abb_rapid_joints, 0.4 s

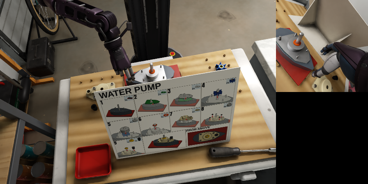R joints 105 85 -116 127 55 -55 53, 430 -302 130, 0 0 -100, 100 2 0, 67, tips 12 -1 105, 20 79 105, 6 79 106, -8 34 56, -18 33 50. Torso joints 692. Base. Camera 846 -350 737, -46 8 -88, 37 92 -11
MoveAbsJ [105.0,84.9,-116.1,127.4,54.9,-54.8,52.8], vmax, fine, tool0;
g_MoveTo 67.0;
Set_thumb [12.2,-0.6,104.8];
Set_index [20.4,79.1,105.4];
Set_middle [5.6,78.8,105.7];
Set_ring [-8.2,33.7,55.6];
Set_little [-17.9,32.9,49.8];
Set_torso [691.8];
Set_base [0.0,0.0,0.0];

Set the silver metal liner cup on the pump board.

MoveAbsJ [105.7,70.7,-111.1,131.8,55.1,-65.2,68.8], vmax, fine, tool0;
g_MoveTo 66.8;
Set_thumb [12.1,-0.4,104.8];
Set_index [20.4,79.0,105.4];
Set_middle [5.6,78.7,105.7];
Set_ring [-8.2,33.8,55.0];
Set_little [-17.6,32.9,49.4];
